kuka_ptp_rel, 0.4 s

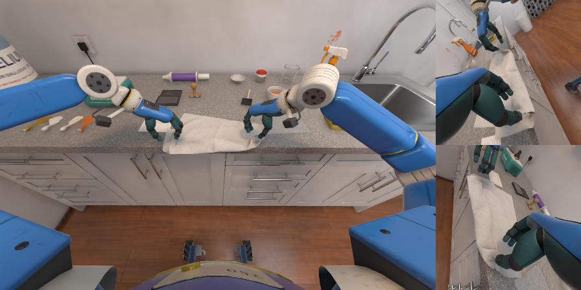R joints 47 61 -28 125 75 -78 18, 496 -129 976, 0 1 -100, 70 71 1, 30, tips 15 24 124, 21 69 125, 4 69 125. L joints 63 82 -54 119 112 -58 -27, 474 169 975, 0 0 -100, -27 96 0, 38, tips 15 -21 125, 21 -73 125, 4 -74 126. Torso joints 537. Base. Head 0 49. Camera 130 1 1325, 66 0 -75, 0 -100 0

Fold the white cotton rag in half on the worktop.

R: PTP_REL {A1 0.62, A2 0.03, A3 -0.99, A4 -4.52, A5 -5.57, A6 -0.59, A7 6.08}
R: GRIP(30.3)
L: PTP_REL {A1 4.17, A2 -11.27, A3 -2.26, A4 -14.49, A5 -5.16, A6 -2.69, A7 2.03}
